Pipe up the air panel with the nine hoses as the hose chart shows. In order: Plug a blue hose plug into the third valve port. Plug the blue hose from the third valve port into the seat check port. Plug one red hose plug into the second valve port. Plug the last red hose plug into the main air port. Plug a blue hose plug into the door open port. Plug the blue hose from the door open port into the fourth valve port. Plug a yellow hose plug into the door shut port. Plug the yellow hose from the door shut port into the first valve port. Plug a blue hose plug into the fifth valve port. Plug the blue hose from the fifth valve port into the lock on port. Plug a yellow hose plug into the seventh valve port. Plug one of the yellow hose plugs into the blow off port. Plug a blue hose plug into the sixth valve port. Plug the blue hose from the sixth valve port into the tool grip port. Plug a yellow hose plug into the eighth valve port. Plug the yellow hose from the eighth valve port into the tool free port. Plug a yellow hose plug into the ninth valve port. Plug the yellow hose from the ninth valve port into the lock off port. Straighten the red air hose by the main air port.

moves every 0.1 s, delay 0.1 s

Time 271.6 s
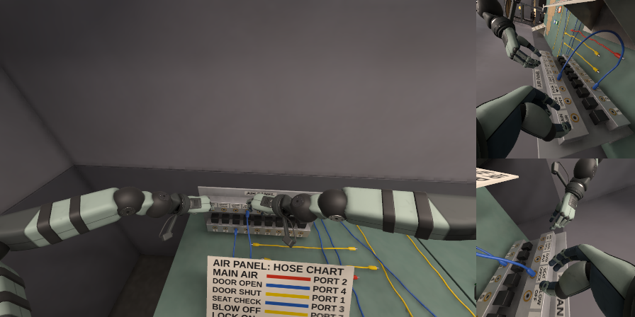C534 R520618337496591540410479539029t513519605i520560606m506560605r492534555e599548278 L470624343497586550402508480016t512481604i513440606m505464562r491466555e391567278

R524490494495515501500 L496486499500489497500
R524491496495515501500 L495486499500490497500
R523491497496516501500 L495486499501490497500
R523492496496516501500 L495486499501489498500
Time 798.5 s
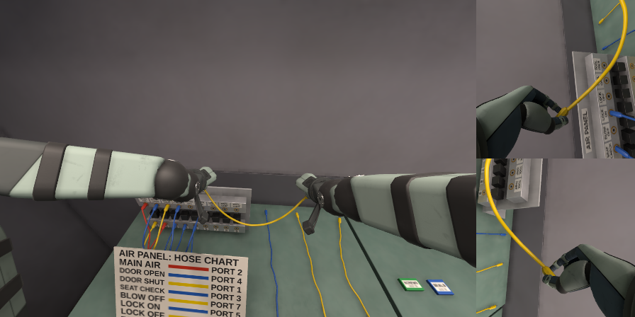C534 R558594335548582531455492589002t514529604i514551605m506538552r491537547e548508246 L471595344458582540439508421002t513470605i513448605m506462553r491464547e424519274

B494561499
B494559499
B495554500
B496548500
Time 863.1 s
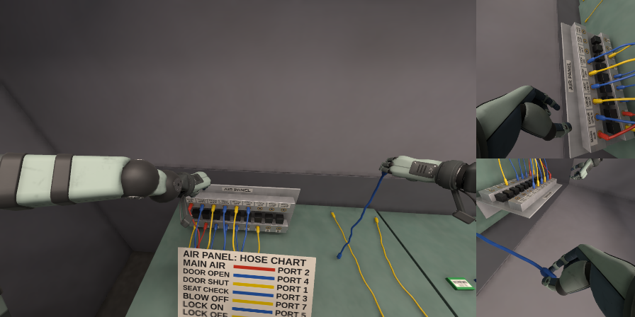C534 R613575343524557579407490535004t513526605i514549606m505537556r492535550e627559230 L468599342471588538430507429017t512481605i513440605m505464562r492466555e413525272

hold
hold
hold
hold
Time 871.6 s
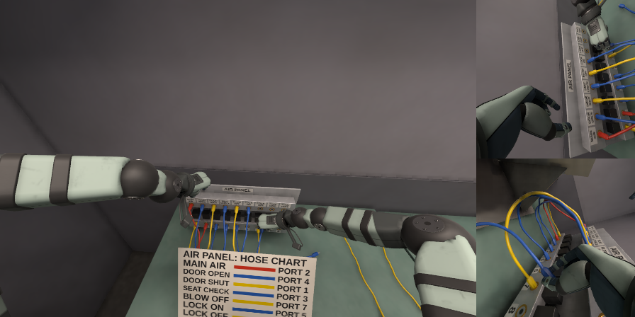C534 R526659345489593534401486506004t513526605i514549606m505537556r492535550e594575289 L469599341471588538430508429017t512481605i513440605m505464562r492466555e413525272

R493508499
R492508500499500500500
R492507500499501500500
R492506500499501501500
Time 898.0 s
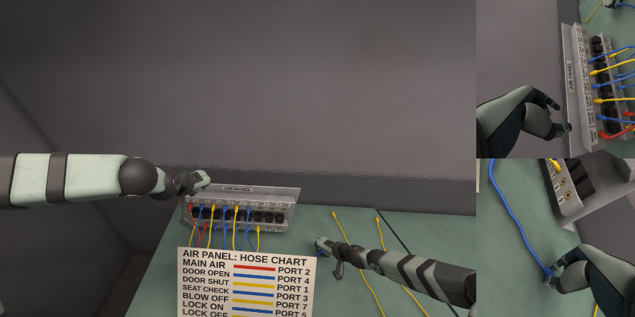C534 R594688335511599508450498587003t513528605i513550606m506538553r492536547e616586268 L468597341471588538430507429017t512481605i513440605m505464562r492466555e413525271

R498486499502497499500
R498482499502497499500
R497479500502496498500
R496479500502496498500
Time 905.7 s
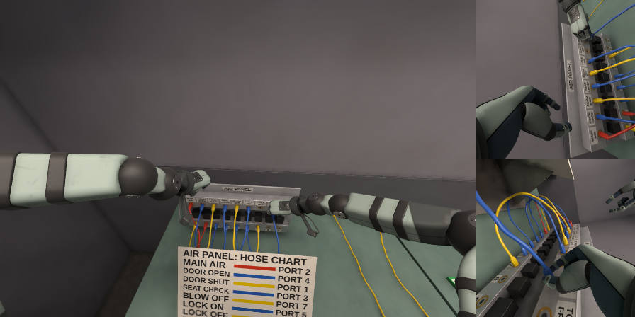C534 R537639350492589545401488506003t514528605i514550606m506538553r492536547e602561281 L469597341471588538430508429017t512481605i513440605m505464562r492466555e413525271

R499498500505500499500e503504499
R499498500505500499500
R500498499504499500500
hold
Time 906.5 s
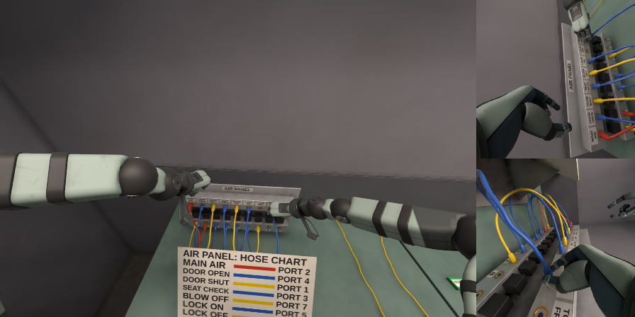C534 R537639350493585552401490504003t515528605i514550606m506538553r492536547e603562280 L469597341471588538430508429017t512481605i513440605m505464562r492466555e413525271

Rt500520492i503481492m500500501
Rt502530485i505472485r500500501
Rt502533482i506469482
Ri507469482m500500499r500501500
Rt502531483
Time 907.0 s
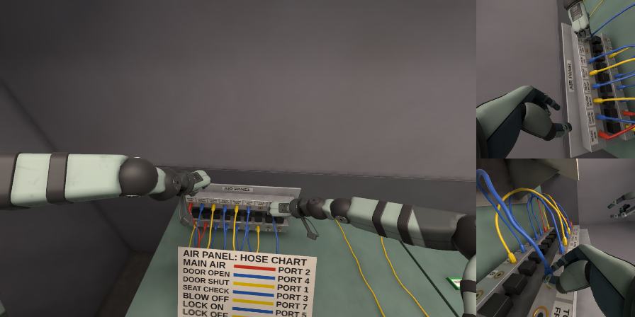C534 R537639350493585552401489504001t515530604i513550605m506538554r492536548e603562280 L469597341471588538430508429017t512481605i513440605m505464562r492466555e413525271

R500499500
R500499501r500500499
R500499502
hold
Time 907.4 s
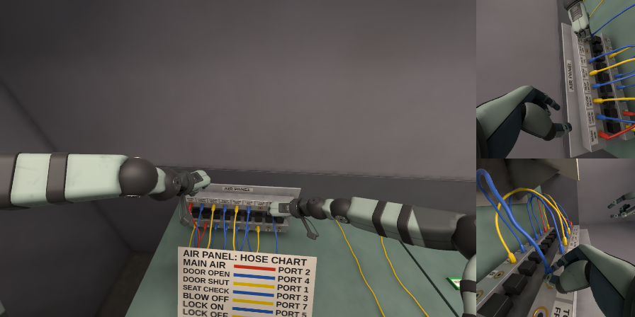C534 R537639350493585552401489504001t515530604i513550605m506538553r492537547e603562280 L469597341471588538430508429017t512481605i513440605m505464562r492466555e413525271

R500499503
R501499503
R501499503
R501499503
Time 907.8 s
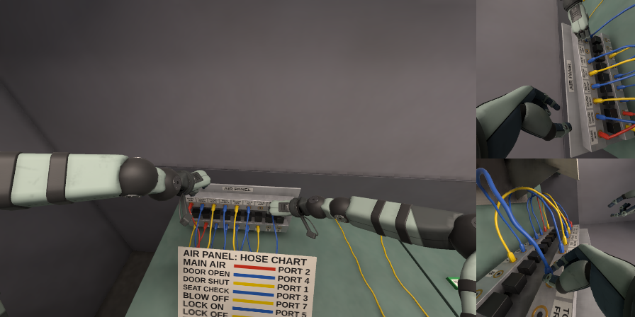C534 R537639351493585552401489504001t515530604i513550605m506538553r492536547e603562281 L469597342471588538430508429017t512481605i513440605m505464562r492466555e413525271

R501499503
R501499504
R501499504
R501499505t501530484i507468481
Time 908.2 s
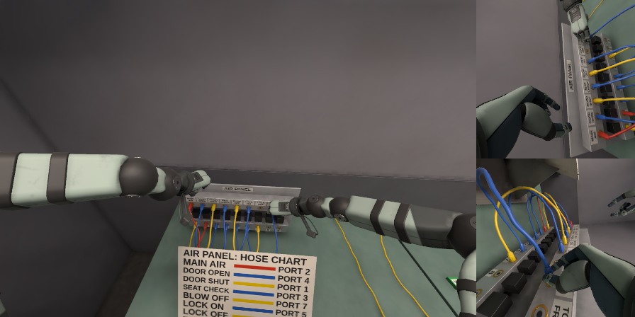C534 R537639352493585552401489503001t515530604i513550605m506538553r492536547e603562281 L469597342471588538430508429017t512481605i513440605m505464562r492466555e413525272

R502499505
R502499506
R502499506
R502499507
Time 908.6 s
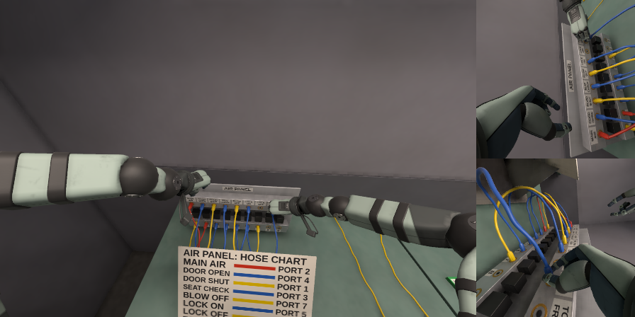C534 R537639352492585551401489503001t515530604i513550605m506538553r492536547e602562282 L469597342471588538430508429017t512481605i513440605m505464562r492466555e413525272

hold
R503499508t499530484
hold
R502500507
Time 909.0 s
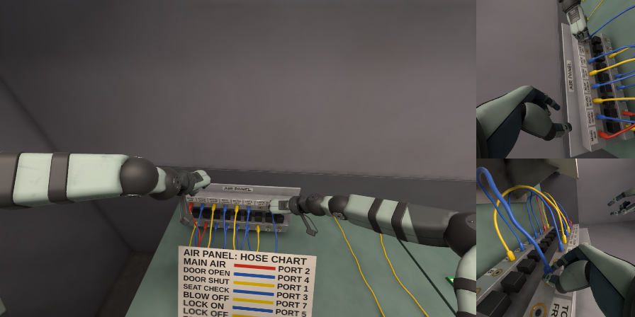C534 R538639353492585552401489503001t516530604i514550605m506538553r492536547e602562283 L469597342471588538430508429017t512481605i513440605m505464562r492466555e413525273

R502499507
hold
hold
hold
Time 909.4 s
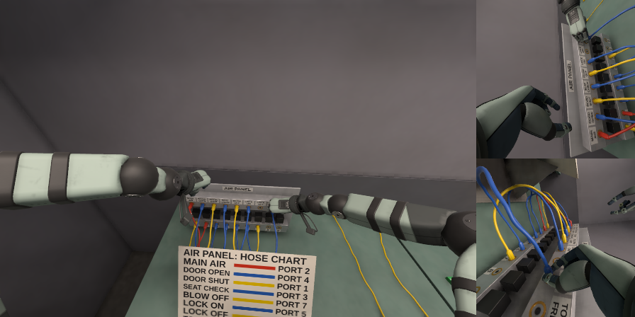C534 R537639354492586551401489503001t516530604i514550605m506538553r492536547e601562283 L469597342471588538430508429017t512481605i513440605m505464562r492466555e413525273

R502500505t498529485i506469482
R502500504t497526487i505471484
R501500503t497524489i505473486
R501500502t496523490i504474487
R501500500t496523490i504475488
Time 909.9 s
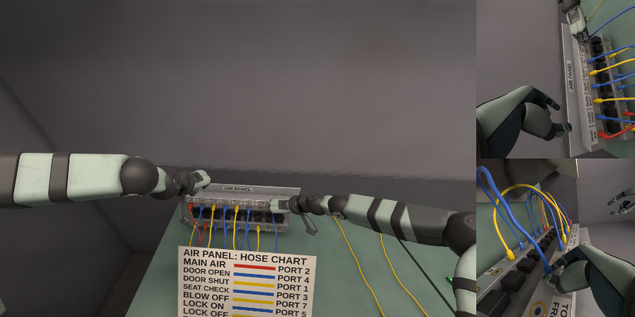C534 R537639353493585552401489503001t515530604i514550605m506538553r492536547e602562282 L469597342471588538430508429017t512481605i513440605m505464562r492466555e413525272

R501500499t497522490i504476488
R501500499t497522491i504476489
R500500498t498521491
R500499497i504477489
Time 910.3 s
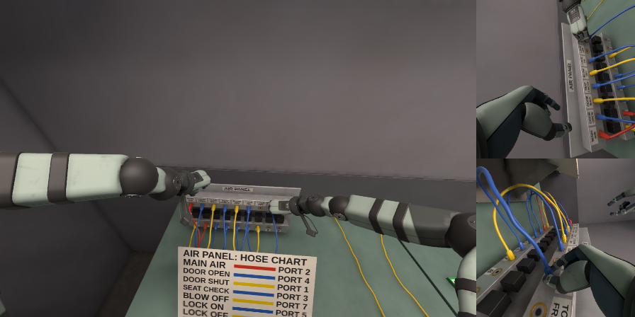C534 R537639352493585552401489504001t514530604i513550605m506538553r492536547e602562281 L469597342471588538430508429017t512481605i513440605m505464562r492466555e413525272

R500499496
R499500495
R499499494
hold
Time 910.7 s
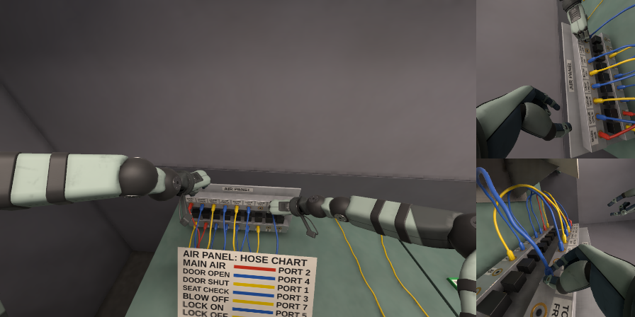C534 R537639351493585552401489504001t512529604i514550606m506538553r492536547e603561280 L469597341471588538430507429017t512481605i513440605m505464562r492466555e413525271

hold
hold
R500499498500500500500
hold
hold
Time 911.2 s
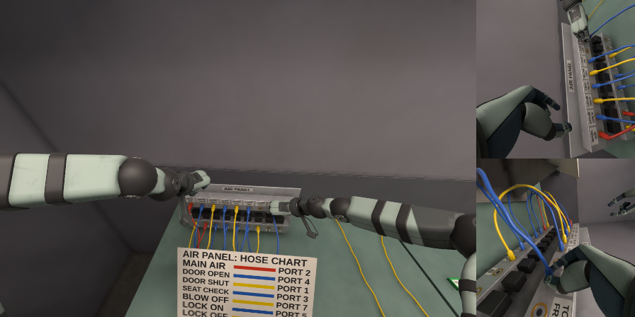C534 R537639351493585552401489504001t512530604i514550606m506538553r492536547e603562280 L469597341471588538430508429017t512481605i513440605m505464562r492466555e413525270

hold
Rt500513496i502486495
Rt500502499i500498499
Rt500499500i500501500
hold
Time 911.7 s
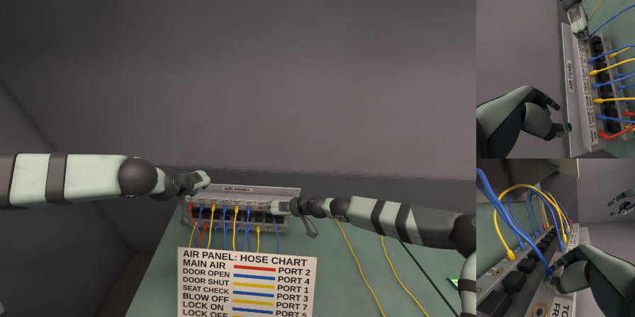C534 R538639351493585552401489504003t511529604i513551606m506538553r492536547e603562280 L469597341471588538430508429017t512481605i513440605m505464562r492466555e413525271

Rt500499500i501500500
Ri500500499
Rt500496500i499503500
Rt501492500i499508499m500499504r500498503
Rt501492500i499508500m500499503r500499504
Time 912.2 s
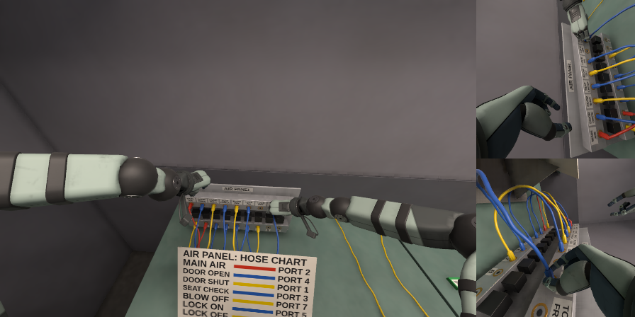C534 R537639351493585552401489504009t511524604i513555606m506538553r492536547e603562280 L469597341471588538430508429017t512481605i513440605m505464562r492466555e413525271

Ri500505500m500499506r500499504
Rm500500505r500499505
Rm500500505r500499504
Rm500500504r500499504
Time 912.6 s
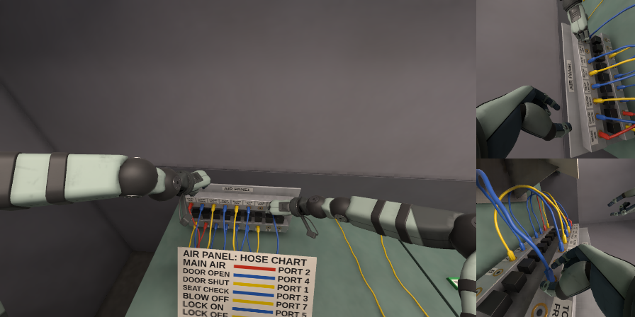C534 R537639351493585552401489504016t512519604i513560606m506537559r492534552e603562280 L469597341471588538430508429017t512481605i513440605m505464562r492466555e413525271

hold
hold
R499496496r500500501
R498492493
R498488492
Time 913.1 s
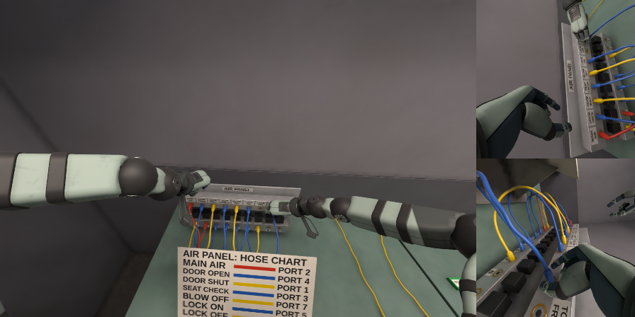C534 R537637350493585552401489504017t512519604i513560606m506537562r492534555e603560279 L469597341471588538430507429017t512481605i513440605m505464562r492466555e413525271

R499486492
R501486491499500500500
R503488491497502500500
R509491491496503500500
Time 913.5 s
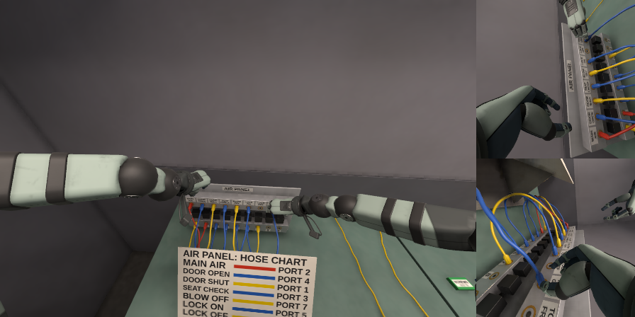C534 R537633347493585551401489505017t512519604i513560606m506537562r492534556e604558277 L469597341471588538430508429017t512481605i513440605m505464562r492466555e413525271

R516493492495504501500
R524495492495504501500
R527496492495504501500
R527497492495504500500
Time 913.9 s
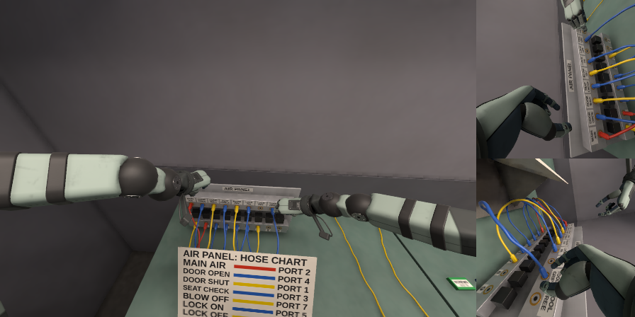C534 R545630344495589546401489511017t512519604i513560606m506537562r492534556e608555273 L469597341471588538430508429017t512481605i513440605m505464562r492466555e413525271

R525498493495504500500
R522499495495504500500
R521501496496503500500
R521502497497502499500e506505494
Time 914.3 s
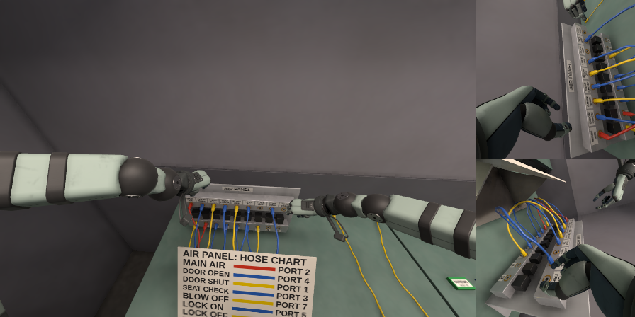C534 R555630342497592539402490518017t512519604i513560606m506537562r492534556e612555267 L468597341471588538430508429017t512481605i513440605m505464562r492466555e413525271

R522504497496502499500
R522505496496503500500
R521504497497503500500
R521505496497502500500
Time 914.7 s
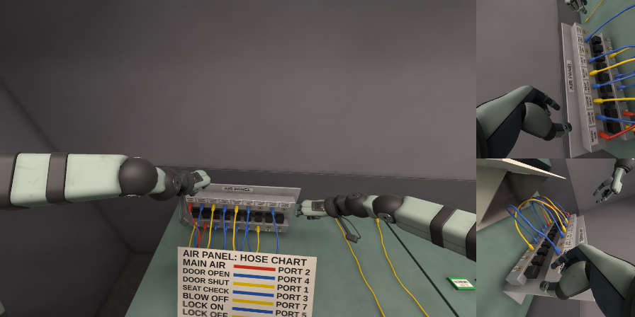C534 R565632341499594535403491522017t512519604i513560606m506537562r492534556e615556264 L469597341471588538430507429017t512481605i513440605m505464562r492466555e413525271

R521506496496502499500
R521507497496503499500
R521507497497503500500
R521507497497502500500
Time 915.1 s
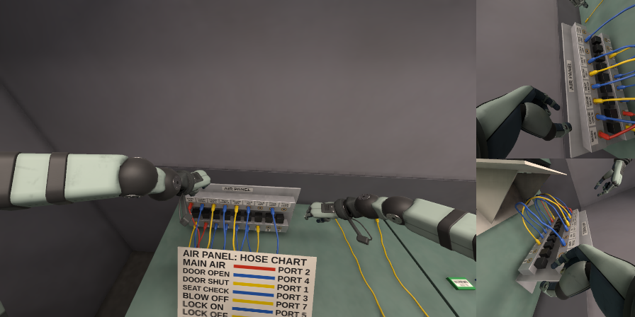C534 R575635340501596529404493526017t512519604i513560606m506537562r492534556e617557262 L469597341471588538430508429017t512481605i513440605m505464562r492466555e413525271

R521507497496502499500
R521507497496502499500
R520507497497503500500
R520507497497503500500
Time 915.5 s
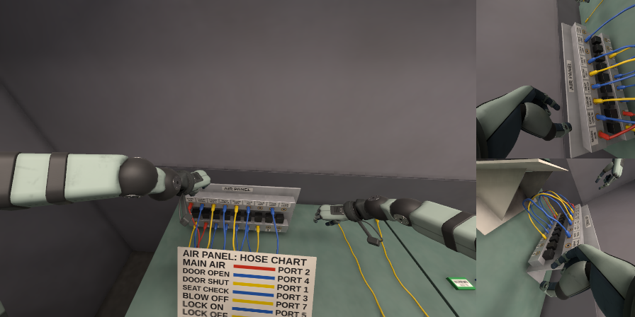C534 R583638339502597525404495529017t512519604i513560606m506537562r492534556e617558261 L468597341471588538430507429017t512481605i513440605m505464562r492466555e413525271

R520507497497502500500
R519508498497502500500
R519509498498502500500
R519509499498502500500
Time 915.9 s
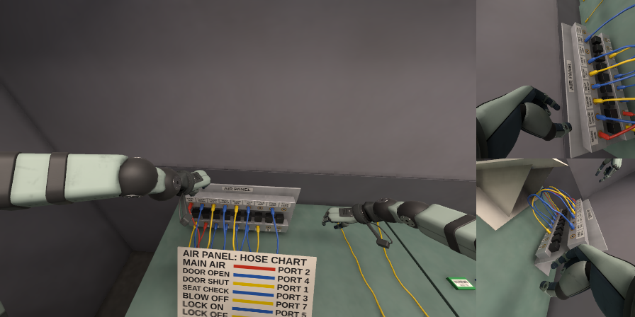C534 R592642338502598520405496532017t512519604i513560606m506537562r492534556e618560261 L468597341471588538430507429017t512481605i513440605m505464562r492466555e413525271

R520509499497503500500
R520509499497503500500
R519509499497502500500
R516509499
